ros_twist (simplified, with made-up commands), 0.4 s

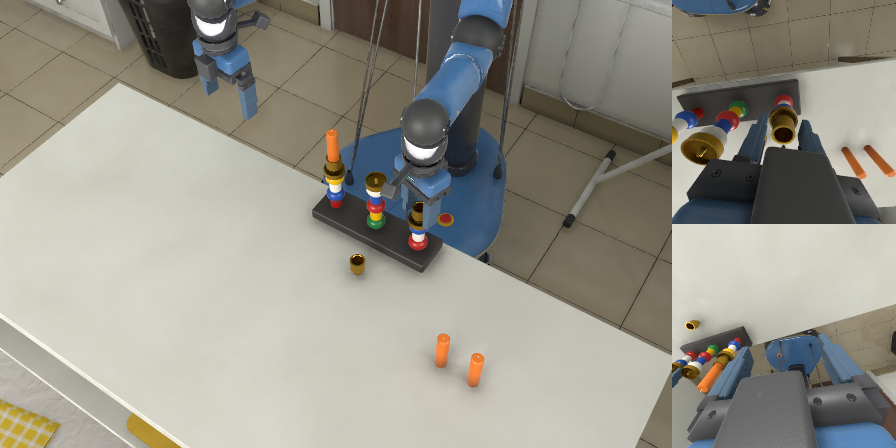R 638 2 261, 0 0 -100, 0 -100 0, 94. L 537 372 128, 0 1 -100, 19 98 1, 45. Camera 1276 889 1217, -44 -44 -78, -67 74 -4

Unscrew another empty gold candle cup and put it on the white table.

right_twist: {linear: {x: 0.000, y: 0.000, z: 0.000}, angular: {x: 0.00, y: 0.00, z: 0.00}}
right_gripper: {position: 0.094}
left_twist: {linear: {x: 0.000, y: -0.002, z: 0.004}, angular: {x: 0.00, y: 0.00, z: 0.00}}
left_gripper: {position: 0.045}
